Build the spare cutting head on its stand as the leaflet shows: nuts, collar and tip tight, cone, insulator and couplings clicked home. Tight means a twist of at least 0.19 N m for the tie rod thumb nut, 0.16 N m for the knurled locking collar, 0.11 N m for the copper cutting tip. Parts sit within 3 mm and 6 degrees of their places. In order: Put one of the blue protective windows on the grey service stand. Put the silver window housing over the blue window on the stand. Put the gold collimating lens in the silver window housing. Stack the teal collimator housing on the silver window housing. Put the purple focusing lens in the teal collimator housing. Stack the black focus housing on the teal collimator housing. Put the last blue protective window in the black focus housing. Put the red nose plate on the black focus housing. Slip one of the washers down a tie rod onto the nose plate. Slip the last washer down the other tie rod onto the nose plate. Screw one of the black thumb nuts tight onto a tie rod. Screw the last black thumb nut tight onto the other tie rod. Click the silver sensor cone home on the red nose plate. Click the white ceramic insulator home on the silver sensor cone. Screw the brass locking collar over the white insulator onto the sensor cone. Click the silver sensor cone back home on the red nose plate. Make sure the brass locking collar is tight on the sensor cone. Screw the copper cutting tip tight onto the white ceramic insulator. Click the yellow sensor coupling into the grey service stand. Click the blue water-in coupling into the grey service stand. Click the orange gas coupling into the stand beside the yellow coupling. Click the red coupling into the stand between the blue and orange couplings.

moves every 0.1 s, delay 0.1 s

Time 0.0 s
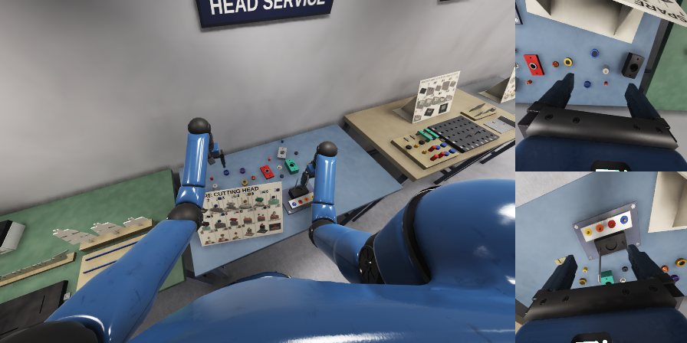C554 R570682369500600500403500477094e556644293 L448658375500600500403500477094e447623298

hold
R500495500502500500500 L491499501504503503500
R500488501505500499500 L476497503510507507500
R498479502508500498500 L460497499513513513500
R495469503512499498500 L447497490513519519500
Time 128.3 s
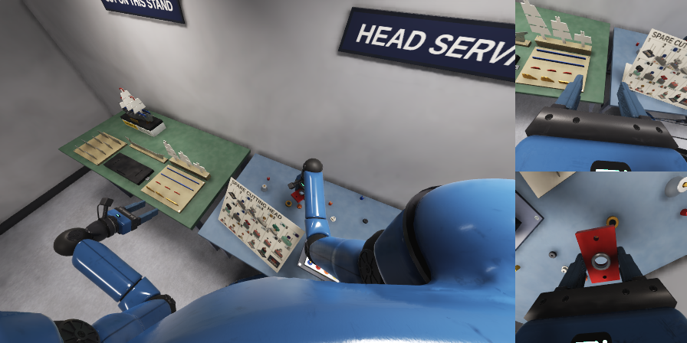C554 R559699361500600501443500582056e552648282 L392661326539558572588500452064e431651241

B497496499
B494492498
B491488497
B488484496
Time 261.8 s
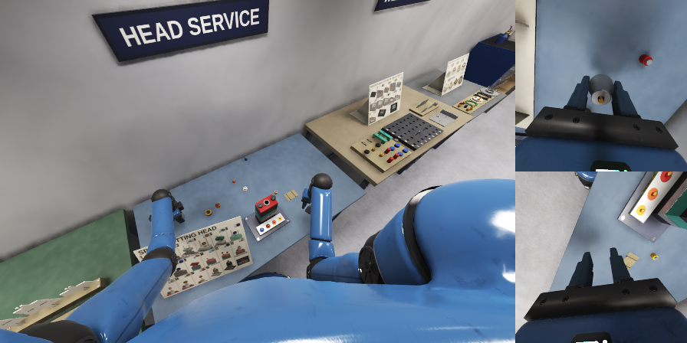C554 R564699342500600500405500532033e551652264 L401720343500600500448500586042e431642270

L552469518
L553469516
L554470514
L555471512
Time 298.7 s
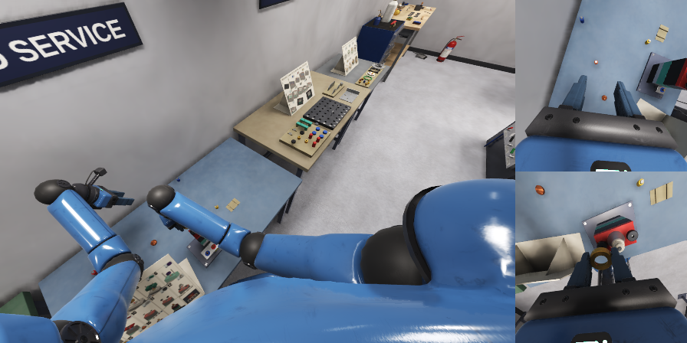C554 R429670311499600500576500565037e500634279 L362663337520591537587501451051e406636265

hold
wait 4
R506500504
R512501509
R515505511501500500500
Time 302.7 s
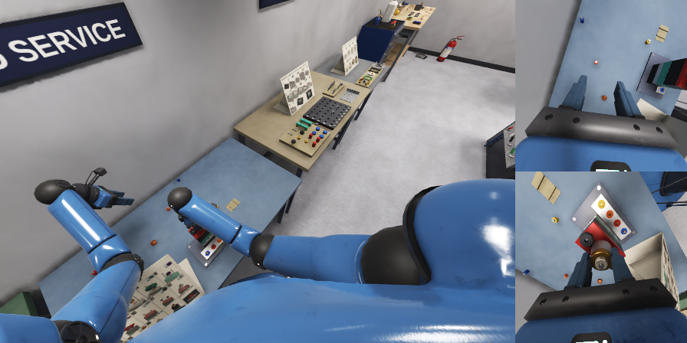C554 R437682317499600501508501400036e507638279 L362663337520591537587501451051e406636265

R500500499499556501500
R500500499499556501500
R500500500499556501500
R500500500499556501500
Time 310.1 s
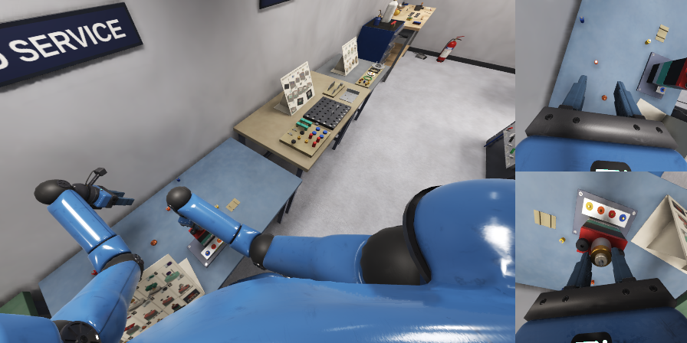C554 R437680317498600502460501408038e507638279 L362663337520591537587501451051e406636265

R501500499499555500500
R501500500499555501500
R501500500499555501500
R501500500499555501500
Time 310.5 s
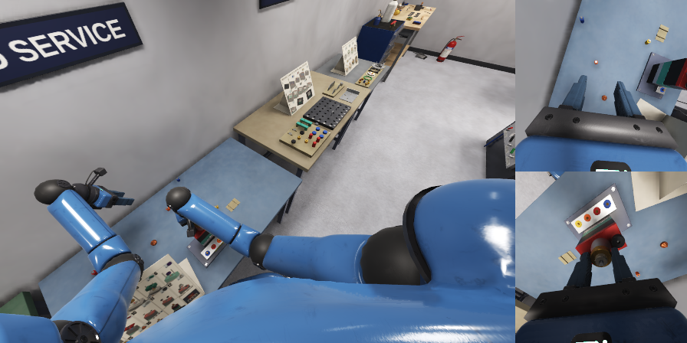C554 R437680317499600502405499469037e507638279 L362663337520591537587501451051e406636265

R501499500499554501500
R501499500499554501500
R501499500499555501500
R501500500499555501500
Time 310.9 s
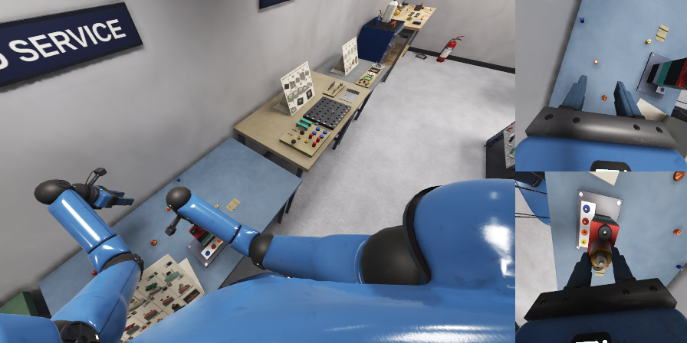C554 R437680317499600501413498550037e507638279 L362663337520591537587500451051e407636265

R501500500500555501500
R501500500500555501500
R501500500499555501500
R501500500499555501500
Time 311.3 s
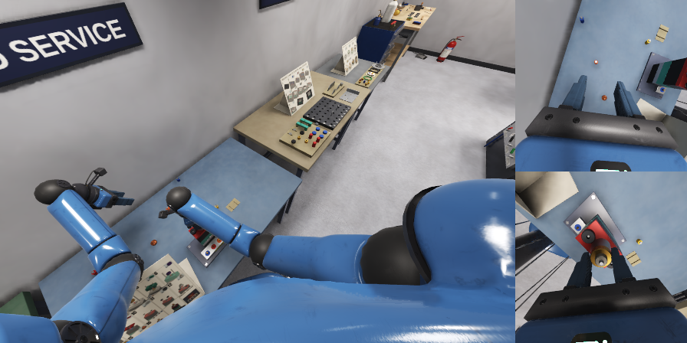C554 R437681317498600501480499598037e507638279 L362663337520591537587501451051e406636265

R501500500500542500500
R501500500500520500500
hold
R500499500
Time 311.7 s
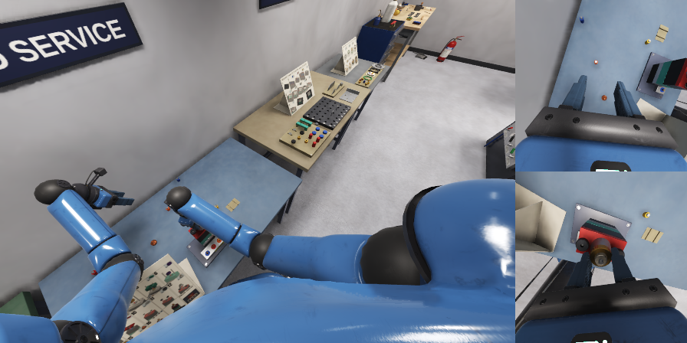C554 R437681317499600501519499598037e507638279 L362663337520591537587501451051e406636265

hold
R500499500500500500509
hold
hold
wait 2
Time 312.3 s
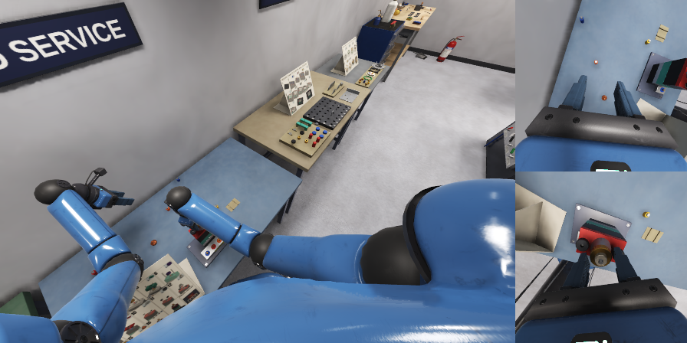C554 R437680317499600501519499598046e507638279 L362663337520591537587501451051e406636265

hold
R500500500500487500500
R500500499501465500500
R500500499501450499500
R500500500501446499500
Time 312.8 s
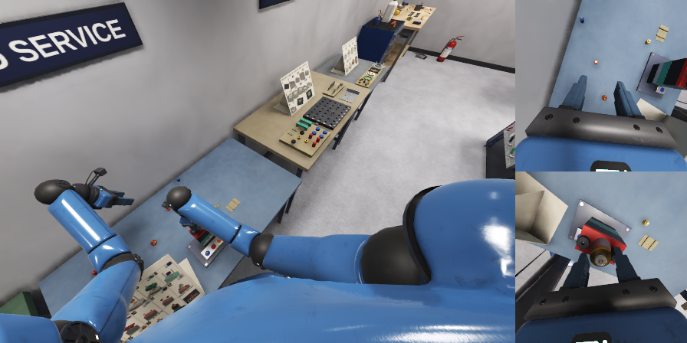C554 R437680317499600502484498599046e507638279 L362663337520591537587501451051e406636265

R500500500501445499500
R501500500500445499500
R501500500500445499500
R500499500501445500500
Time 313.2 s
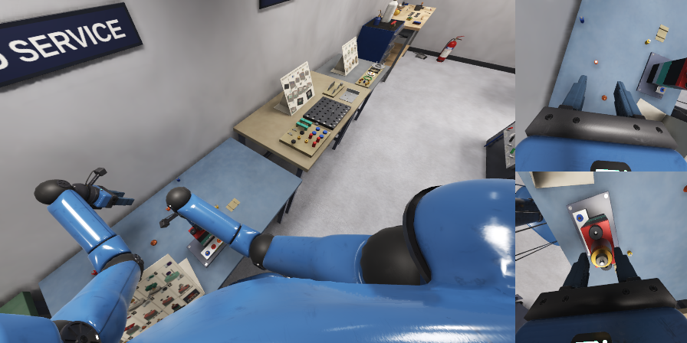C554 R437681317499600501410499544046e507638279 L362663337520591537587501451051e406636265

R500499500501445500500
R500500500501445499500
R500500500501445499500
R500500499501445499500
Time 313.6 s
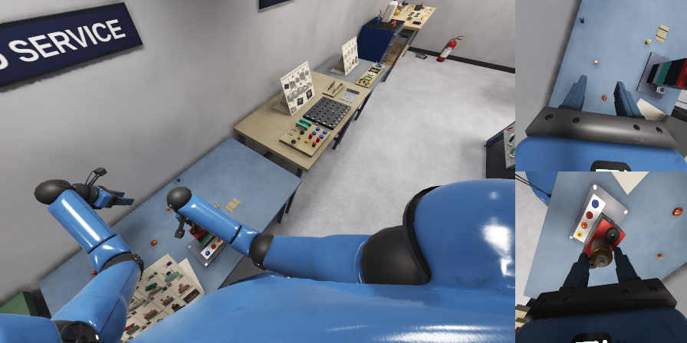C554 R437681317498600502408499462046e507638279 L362663337520591537587501451051e406636265

R500500500500445499500
R500499500500445499500
R500499500501445499500
R501500499501445499500
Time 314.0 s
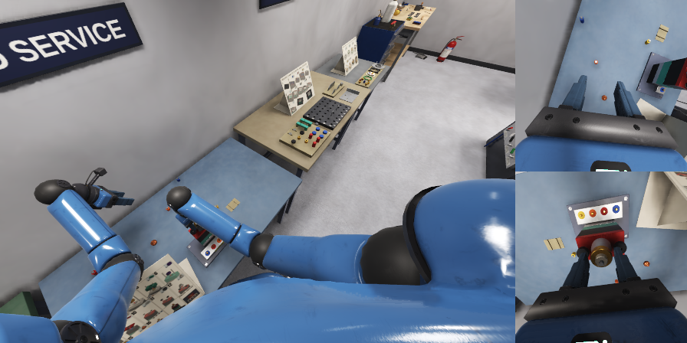C554 R437680317499600501458500409046e507638279 L362663337520591537587501451051e406636265

R501500499501446499500
R500500500501446500500
R500500500501445500500
R500499500501445499500
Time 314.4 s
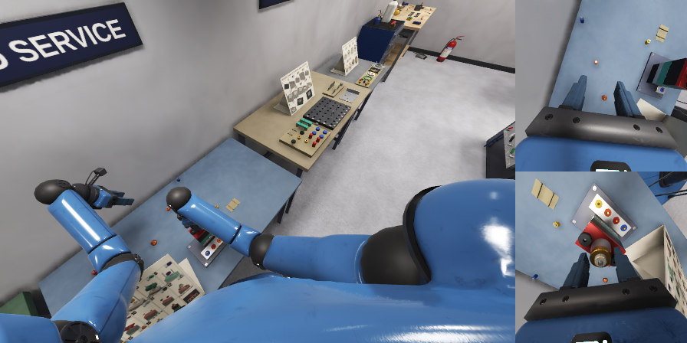C554 R437681317498600501539502408046e507638279 L362663337520591537587501451051e406636265

R500499500501445499500
R500500500501445499500
R500500500501445499500
R500500500501445499500
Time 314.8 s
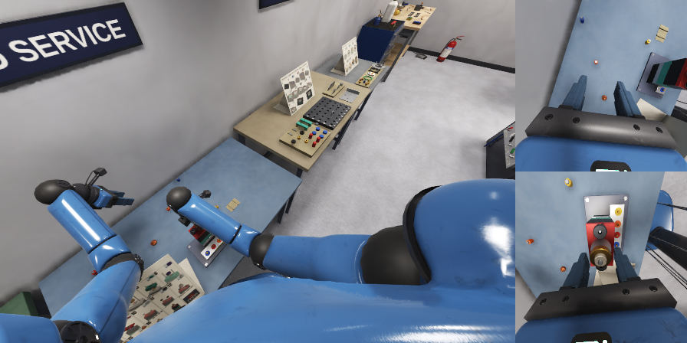C554 R437681317499600501595502469046e507638279 L362663337520591537587501451051e406636265

R501500500500445499500
R501499500500445499500
R500499500501458500497
R500500500501481500500
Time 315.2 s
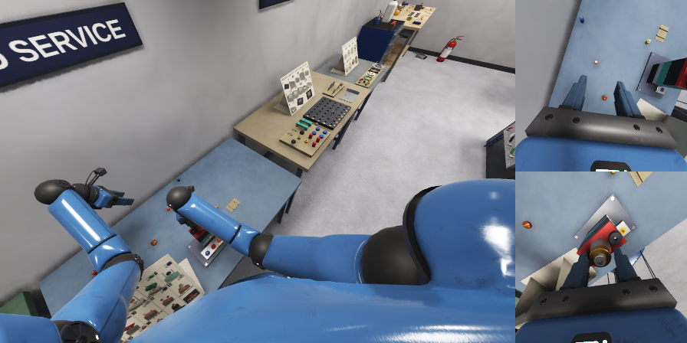C554 R437680317499600501588500548046e507638279 L362663337520591537587501451051e406636265

R500500499500495500500
hold
hold
hold
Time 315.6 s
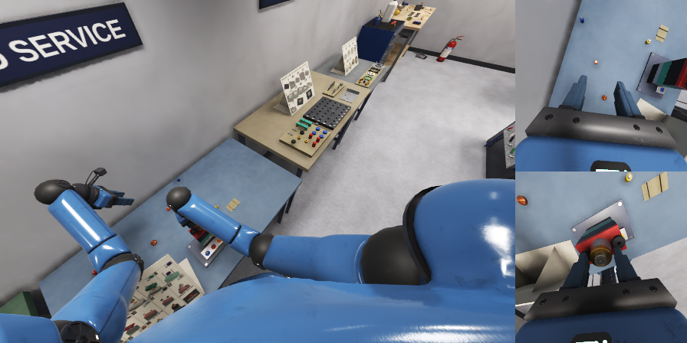C554 R437680317499600501582500557046e507638279 L362663337520591537587501451051e406636265

hold
R501500500500501500497
hold
R500500500500500500497
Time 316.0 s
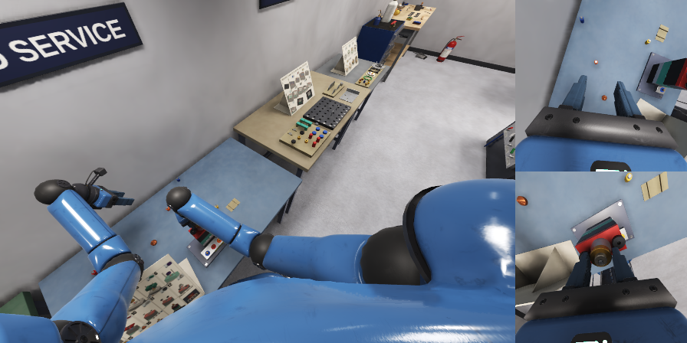C554 R437681317499600501583500556040e507638279 L362663337520591537587501451051e406636265

hold
R500499500500500500497
hold
hold
R501500500500513500500
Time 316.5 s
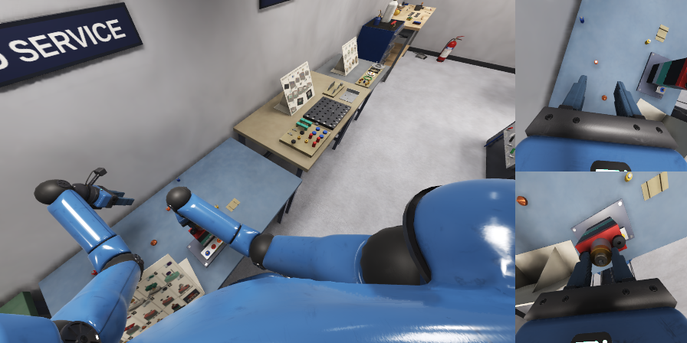C554 R437681317499600501583500556037e507638279 L362663337520591537587501451051e406636265

R501500500500535501500
R501500501499550501500
R501500501499554500500
R501500501499555500500
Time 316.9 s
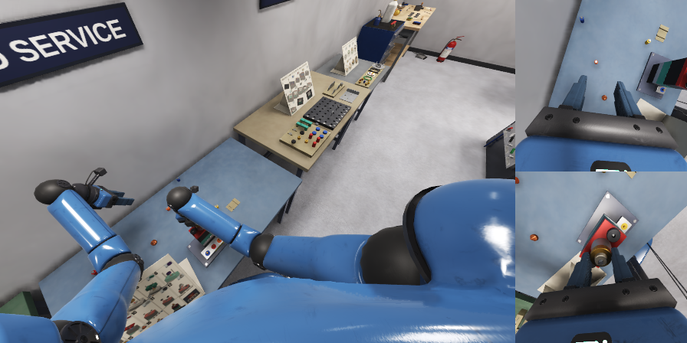C554 R437681317499600501600501493037e507638280 L362663337520591537587501451051e406636266

R501500501500555501500
R501500501500555501500
R502500500499555500500
R502500500499555500500
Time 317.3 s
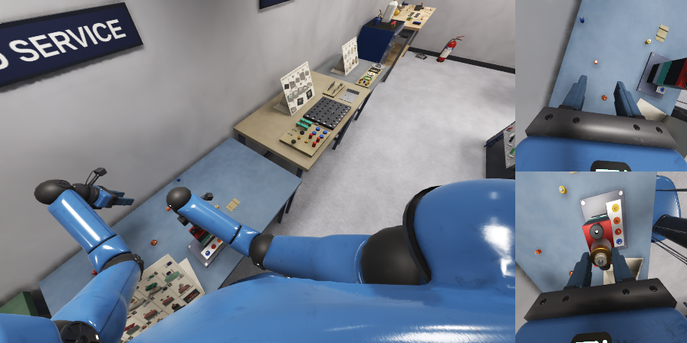C554 R437681317499600501552502415037e507638279 L362663337520591537587501451051e407636265

R502500500499555501500
R502500500499555501500
R502500500499555500500
R502500500499555500500
